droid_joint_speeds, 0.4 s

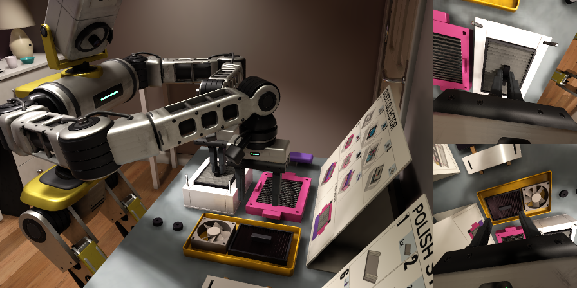R joints 96 24 -87 70 -87 97 -45, 541 -135 941, 0 0 -100, -100 -1 0, 58. L joints 88 26 -86 109 -91 94 -6, 380 51 881, 0 0 -100, -100 -1 0, 11. Torso joints 327. Base. Camera 710 -734 1351, -35 83 -43, 93 36 -6

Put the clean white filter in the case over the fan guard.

[0.00, 0.00, 0.00, 0.00, 0.00, 0.00, 0.00, 0.47, 0.00, 0.00, 0.00, 0.00, 0.00, 0.00, 0.00, 0.75, 0.000, 0.000, 0.000, 0.000]
